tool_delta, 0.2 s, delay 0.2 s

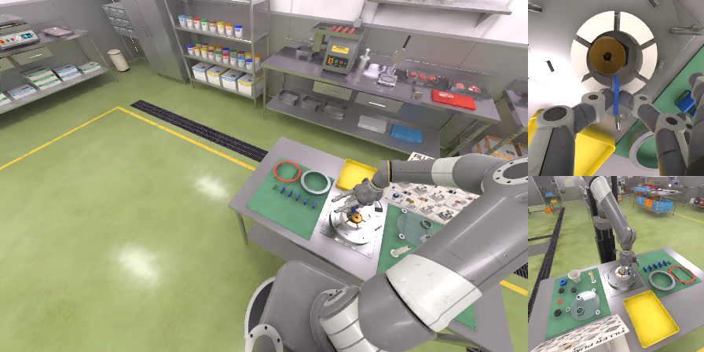R 458 801 417, -8 100 0, -100 -8 0, 1, tips 0 -13 176, 30 98 176, 0 11 178, -30 97 176. Base. Camera 911, 0 80 60, 100 0 0

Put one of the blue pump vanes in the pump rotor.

R501499503500500500499t500509496i500500500m500486494r500500500 B500500500
